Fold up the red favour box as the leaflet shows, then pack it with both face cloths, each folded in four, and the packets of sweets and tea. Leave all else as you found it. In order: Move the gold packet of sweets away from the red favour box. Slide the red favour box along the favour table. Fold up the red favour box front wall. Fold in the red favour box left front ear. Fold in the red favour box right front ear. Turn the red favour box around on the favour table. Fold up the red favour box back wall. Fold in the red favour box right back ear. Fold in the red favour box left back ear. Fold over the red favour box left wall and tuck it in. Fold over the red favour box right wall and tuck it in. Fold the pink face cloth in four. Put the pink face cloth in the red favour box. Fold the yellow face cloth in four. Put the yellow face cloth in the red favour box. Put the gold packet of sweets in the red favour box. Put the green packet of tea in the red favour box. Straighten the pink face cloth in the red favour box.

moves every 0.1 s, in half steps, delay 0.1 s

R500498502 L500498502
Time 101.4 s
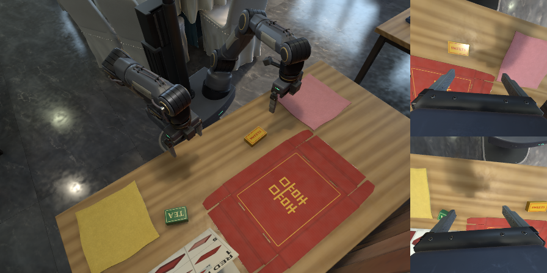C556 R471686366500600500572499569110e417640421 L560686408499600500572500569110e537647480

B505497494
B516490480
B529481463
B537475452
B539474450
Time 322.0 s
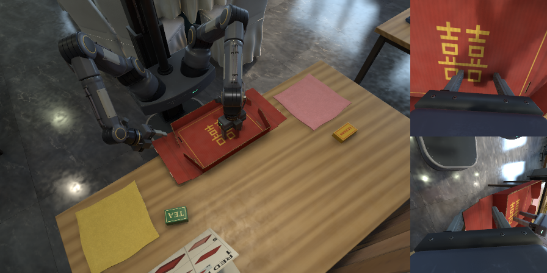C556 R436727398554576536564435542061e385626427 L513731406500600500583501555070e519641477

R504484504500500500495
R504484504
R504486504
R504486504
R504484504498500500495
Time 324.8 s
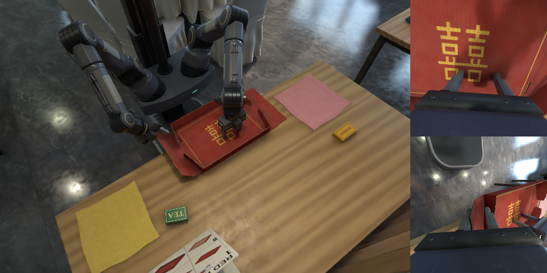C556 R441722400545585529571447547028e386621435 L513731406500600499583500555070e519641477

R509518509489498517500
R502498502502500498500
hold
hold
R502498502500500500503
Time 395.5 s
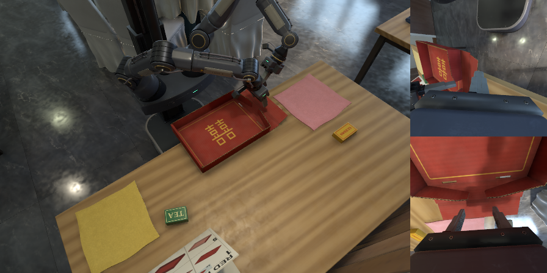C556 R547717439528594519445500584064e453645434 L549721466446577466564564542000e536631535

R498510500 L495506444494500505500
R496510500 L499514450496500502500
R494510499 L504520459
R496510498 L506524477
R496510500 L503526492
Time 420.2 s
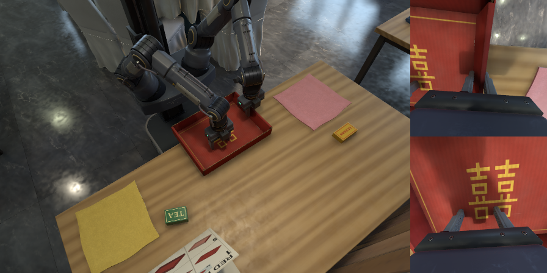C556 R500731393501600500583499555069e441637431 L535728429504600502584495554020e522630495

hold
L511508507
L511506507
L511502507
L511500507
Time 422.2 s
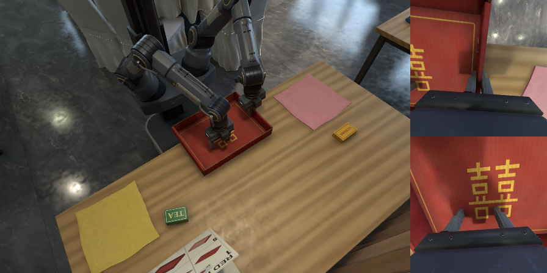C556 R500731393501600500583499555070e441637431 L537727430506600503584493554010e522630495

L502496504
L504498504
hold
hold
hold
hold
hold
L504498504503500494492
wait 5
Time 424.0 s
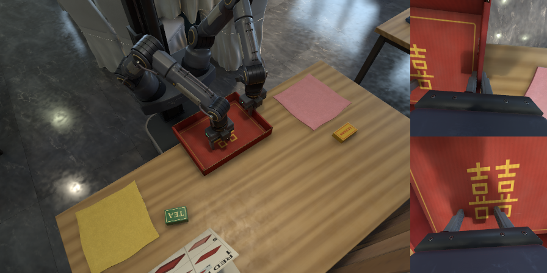C556 R500731393501600500583499555070e441637431 L537727430502600501584498555009e523630496

L498498500500500500500
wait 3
L498498500502500498515
L498498500502500498505
hold
hold
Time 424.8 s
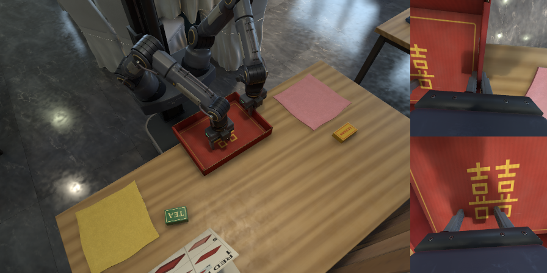C556 R500731393501600500583499555070e441637431 L537727430501600500584499555008e523630497

hold
hold
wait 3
L500500502
L500502504502500498500
L502504504504500496500
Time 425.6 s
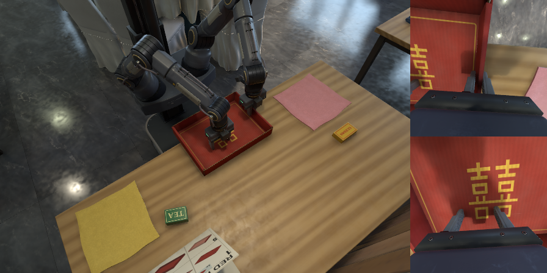C556 R500731393501600500583499555070e441637431 L536727430502600501584498555014e523630496

L503506506505500493500
L503508506505500493500
L501510506505500493500
L501512506505500493500
hold
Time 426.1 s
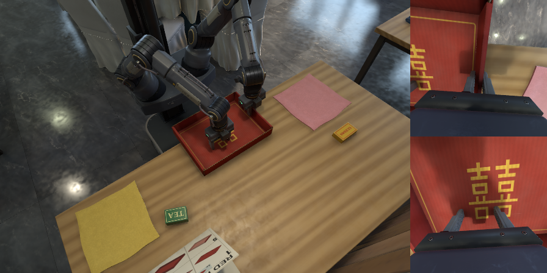C556 R500731393501600500583499555070e441637431 L536727430505600503584494554015e522630495

hold
hold
L501508508502500498495
L503506508504500498490
L503504508
L503502510
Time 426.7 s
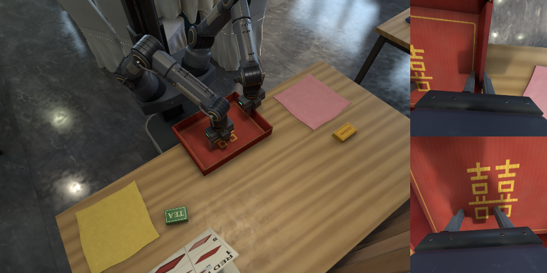C556 R500731393501600500583499555070e441637431 L536727430507600504584493554015e522630495

L503500508504500498495
L503498508505500493500
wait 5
L503500508
L505506508
L505512508
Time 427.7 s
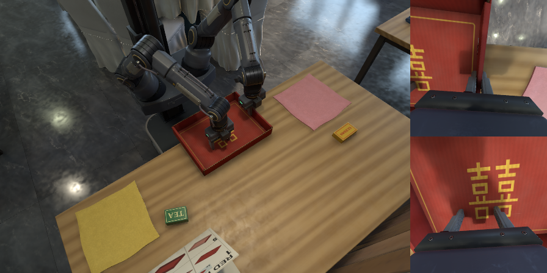C556 R500731393501600500583499555070e441637431 L537727430505600503584494554010e522630495

L505518508505500493504
L505524508
L507530509
L507534509
L507536509
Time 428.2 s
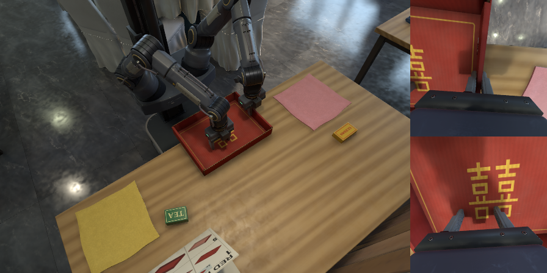C556 R500731393501600499583499555070e441637431 L537728430506600503584494554010e522630495

L507536509
L507536509
L507536509
L507536509
L507536511
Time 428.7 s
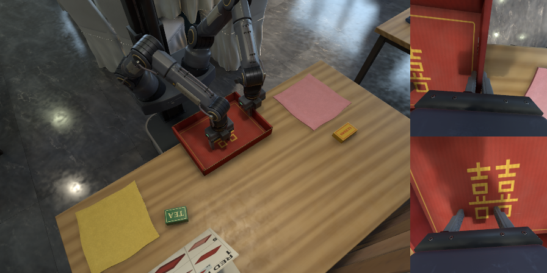C556 R500731393501600499583499555070e441637431 L537729430505600502584494554011e523630495

L507536511
L507536511
L507536511
L507536511
L507536511
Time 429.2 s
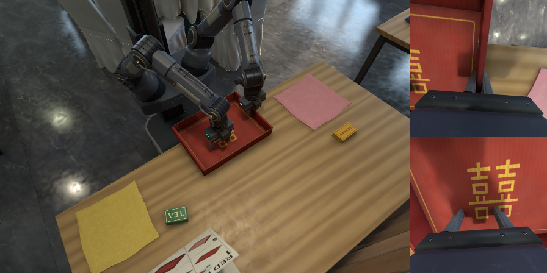C556 R500731393501600499583499555070e441637431 L537731430505600502584495554011e523631495

hold
L507534511
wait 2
L507526511
L507518511509500493514
L507512511
L507504513
L505502512
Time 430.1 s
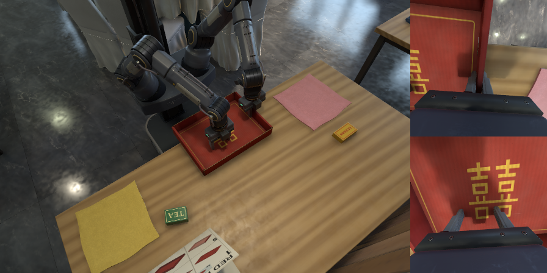C556 R500731393501600500583499555070e441637431 L537731430505600502584494554014e523631495

L496500504504500498500
L496498502497500506500
L496496500491500513500
L500496500493500511500
hold
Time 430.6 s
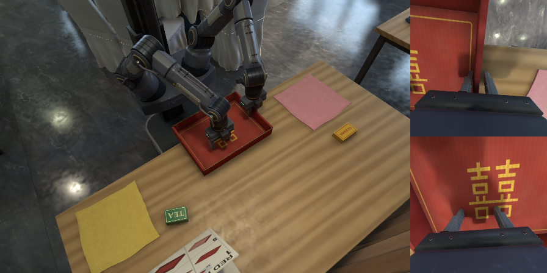C556 R500731393501600500583499555070e441637431 L538731431502600501584497555024e524631496

hold
L496498498
L493494495500502502500
L491490493
L491486493
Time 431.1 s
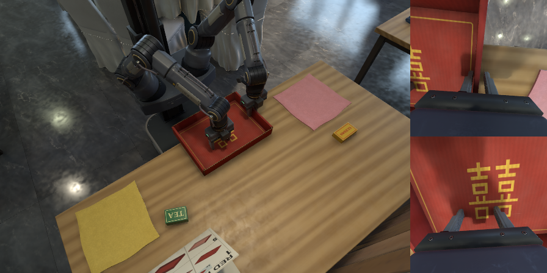C556 R500731393501600500583499555070e441637431 L537730431500600500584500554024e524631497

L493474495
L497462494
L500456496
L500456496
L502462496
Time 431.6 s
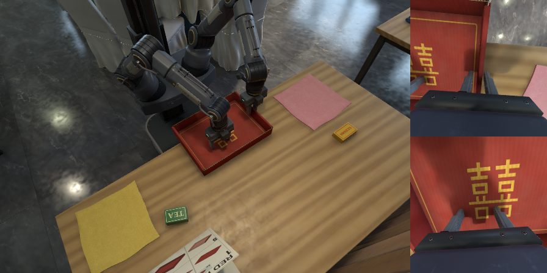C556 R500731393501600500583499555070e441637431 L536722429499600500584501554024e523629498

L502466496
L500476498
L500484500
L500492502
hold
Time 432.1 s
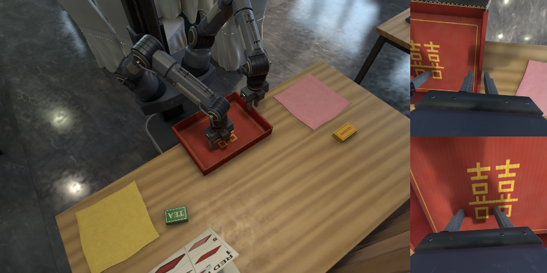C556 R500731393501600500583499555070e441637431 L537715429499600500584501554024e522628500

hold
L498500500500500500476
hold
hold
hold
hold
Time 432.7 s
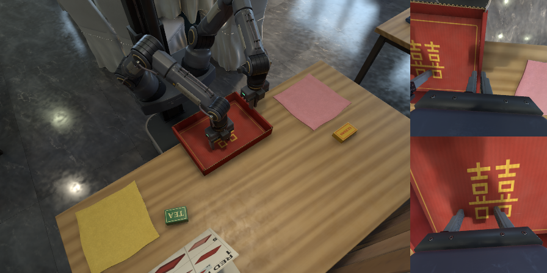C556 R500731393501600500583499555070e441637431 L537715429499600500584501554001e522628500

hold
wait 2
L498504500
L500514500
L500522500
L500524502
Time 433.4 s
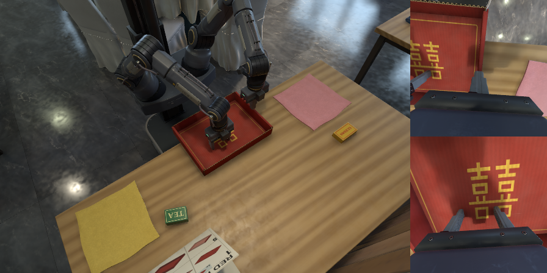C556 R500731393501600500583499555070e441637431 L537717429499600500584501554000e522628499

L500522502
L500526502
L500530502
L500532502
R496520502 L500534502
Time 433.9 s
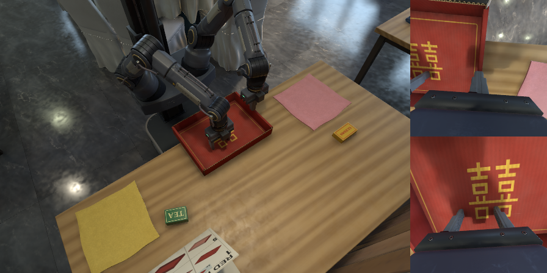C556 R500731393501600499583499555070e441637430 L537718429499600499584501554000e523628499

hold
hold
L502536504
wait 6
L502526502
L502514502
L504500502
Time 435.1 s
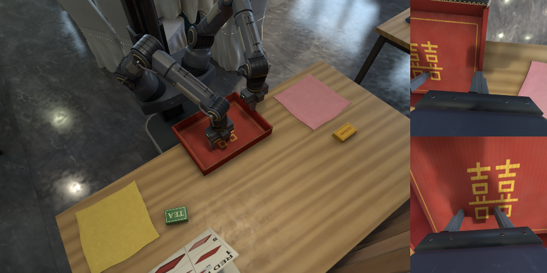C556 R500731393501600499583499555070e441637431 L537718428499600499584501554000e523629499

L504484498500506500514
R494518501 L505478493500518500508
L505478488500530500511
L505484488500536500500
L507486487500538500516
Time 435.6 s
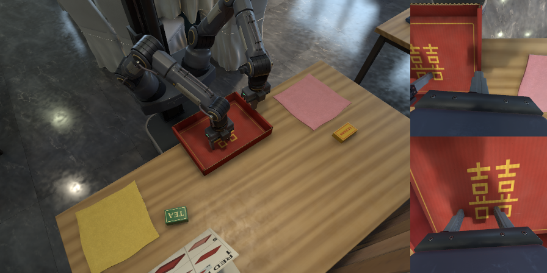C556 R500731393501600500583499555070e441637431 L538715427499600500590501544000e523629499

L507486487500536500500
L505488486500536500504
L505486486500536500500
L505488486500536500505
L507488485500538498500
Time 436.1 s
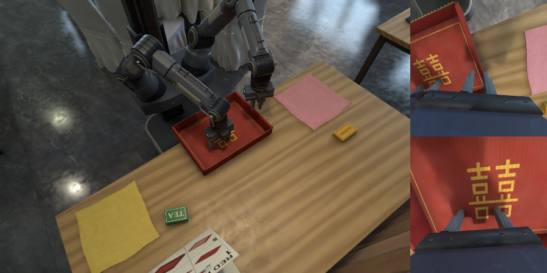C556 R500731393501600500583499555070e441637431 L540711424499600501599501513020e525631497

L505490484500538498503
L503492484500538500500
L501496484500536500503
L499498484500536500500
L499498484498536500503
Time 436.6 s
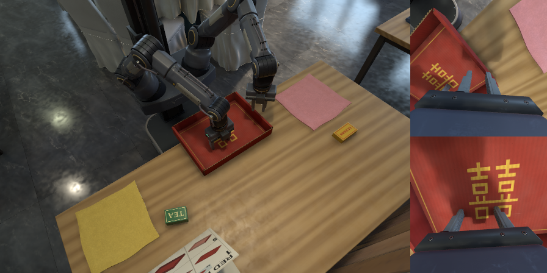C556 R500731393501600500583499555070e441637431 L541709420499600501598501480031e526634494

L501498486498536500500
L503498488500536500503
L503496488500538500500
L501496486500538500503
L503496486500538500500
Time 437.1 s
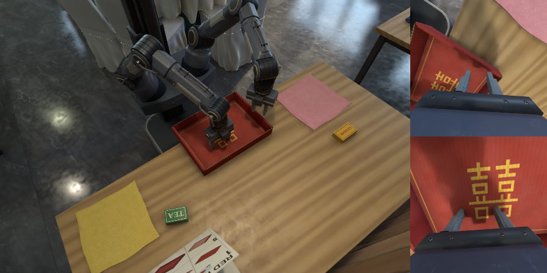C556 R500731393501600500583499555070e441637431 L542709416499600501586501449037e528637491

L503498486500536500500
L503498486500536500500
L501498486500536500504
L501498488500530500500
L499498492500520498500
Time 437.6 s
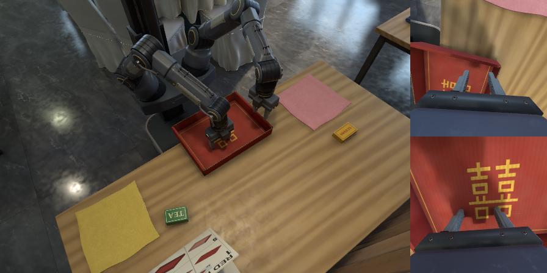C556 R500731393501600500583499555070e441637431 L543708412499600501565501424044e529640488

L500498496500512498500
hold
hold
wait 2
R496518500
R500514496
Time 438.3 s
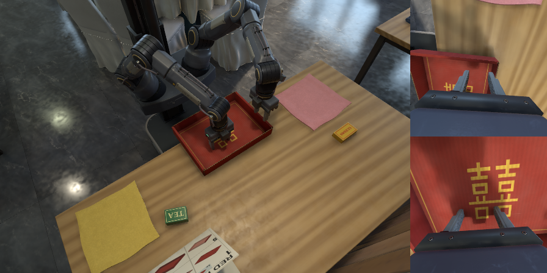C556 R500731393501600500583499555070e441637431 L543708411500600501557501418044e529641487

R505512488
R510512479
R514510475
R516510472 L498500502
R518510472
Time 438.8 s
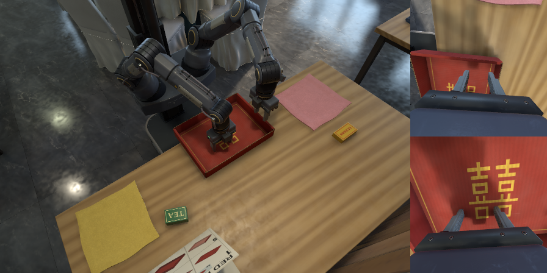C556 R502731390501600500583499556070e443639429 L543708411500600501557501418044e529641487

R518510472
R516510472
R516510472
R516510472
R518510474
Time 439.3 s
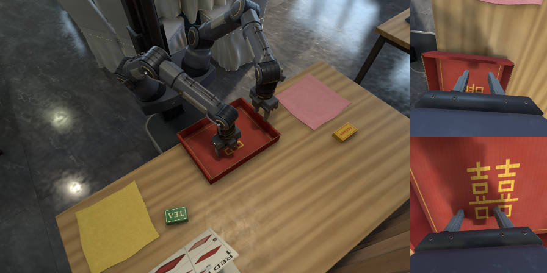C556 R507731382501600500583499556070e447646426 L543708411500600501557501418044e529641487

R518510474
R514510479
R509510483
hold
R500510498
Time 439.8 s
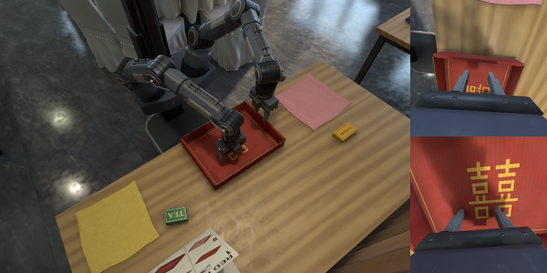C556 R511731377501600500583499556070e450653423 L543708411500600501557501418044e529641487

hold
hold
R500502500
R498494500
R496482500500494500500
R492472503500484500497
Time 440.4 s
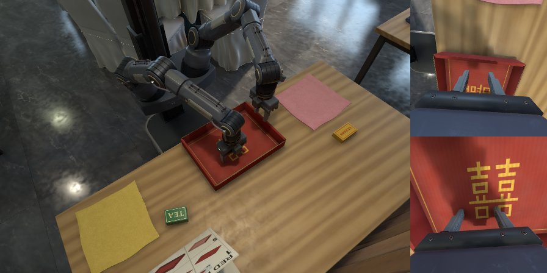C556 R511731376500600500583500556070e450653423 L543708411500600501557501418044e529641487

R492470503500474500500
R490476503500466500495
R488476501500464500500
R486478503500464500500
R488478503500464500500
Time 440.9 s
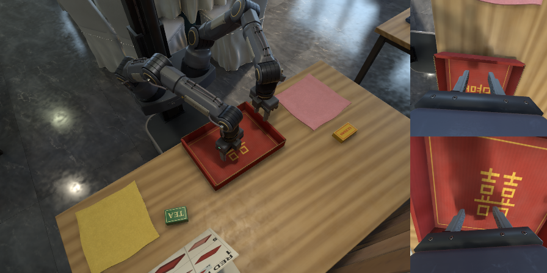C556 R509724377500600500566500575065e448650423 L543708411500600501557501418044e529641487

R488478503500462500496
R486478501500462500500
R484478501500462500500
R486476501500464500500
R486476505500462500495
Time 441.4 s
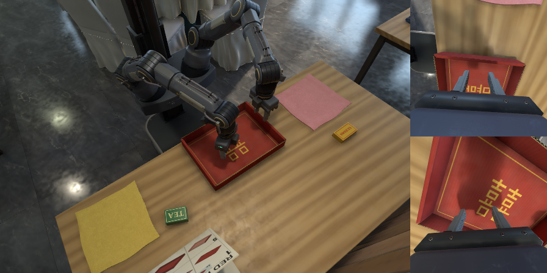C556 R506719377500600500537500593061e444646423 L543708411500600501557501418044e529641487

R486478503500462500500
R486482503500462500500
R488484503500464500500
R486486505500464500496
R486488505500464500500
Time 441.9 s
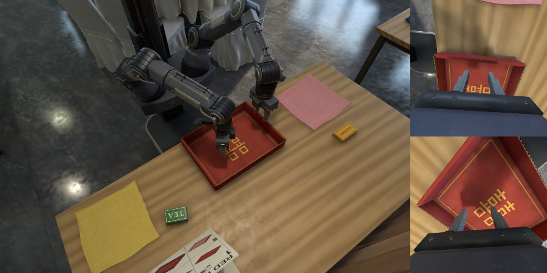C556 R503714377500600501505499600052e440643422 L543708411500600501557501418044e529641487

R486486503500464500500
R486486503500464500500
R486488503500462500496
R484486503500462500500
R484488503500462500497
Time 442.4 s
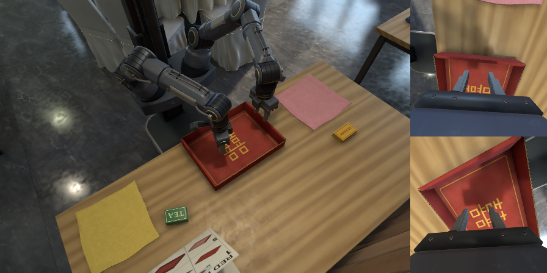C556 R500711378500600500472500596048e436640422 L543708411500600501557501418044e529641487

R486488503500464500500
R486488503500464500500
R488490503500470500500
R490494503500478500500
R494496501500488500500
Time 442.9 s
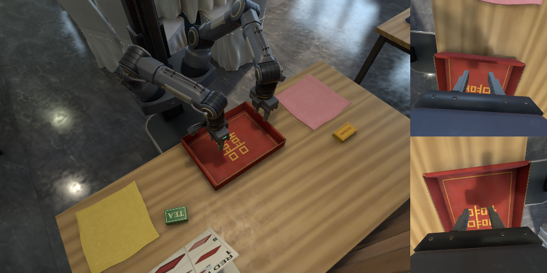C556 R497709379500600501445499583045e432638421 L543708411500600501557501418044e529641487

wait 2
R498498502
hold
B500505500
B501514500
B502524500
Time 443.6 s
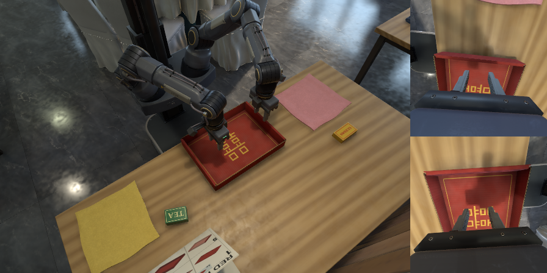C556 R496708379500600501442499582045e431638421 L543708411500600501557501418044e530641488

B502534501
B502543501
B503552501
B504559501
B504564501
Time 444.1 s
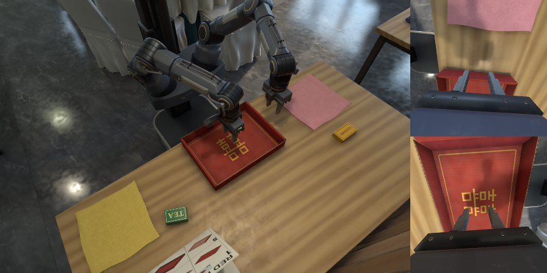C556 R512708388500600501442499581045e447638431 L559708421500600501557501418044e545641497

B504567501
B504571501
B504573501
B504574501
B504571501
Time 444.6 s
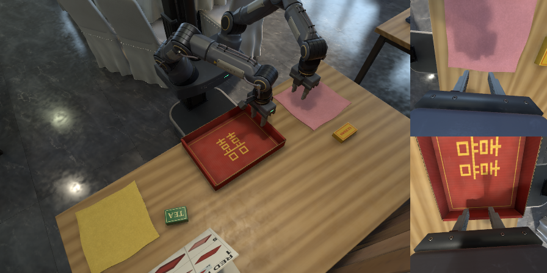C556 R543708407500600501442499581045e478638449 L590708439500600501557501418044e575641516

B504568501
B504563501
B504557501
B503550501
B502542501
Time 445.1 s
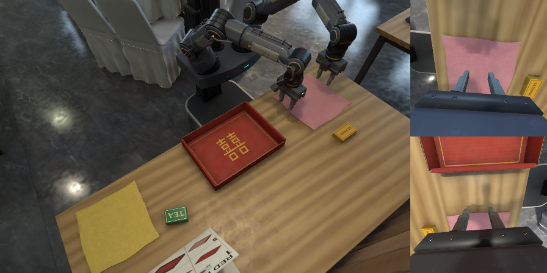C556 R573708425499600501441499581045e507638466 L619708457500600501558501418044e604641533

B502531501
B501522500
B501511500
hold
hold
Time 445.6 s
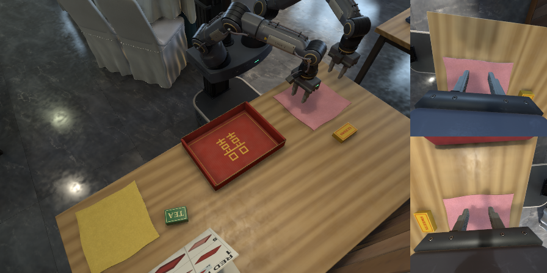C556 R586708433499600501441499581045e520638474 L632708465500600501558501418044e617641541

L498498500
hold
hold
hold
R498502502 L498502500
R498514502 L498514500
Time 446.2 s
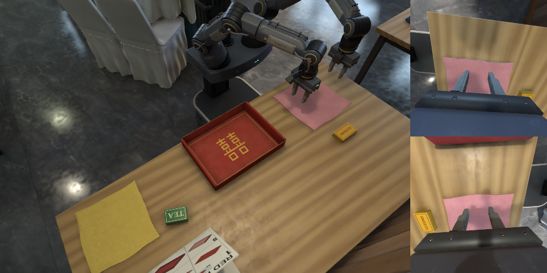C556 R585708432500600501441499581045e520638474 L632708465500600501558501418044e617641541

R500532500 L496530498
R502548498500502500500 L493548495
R504558498 L489558493
R502558502500502500500 L490560495
R500550504 L492552499498502500500
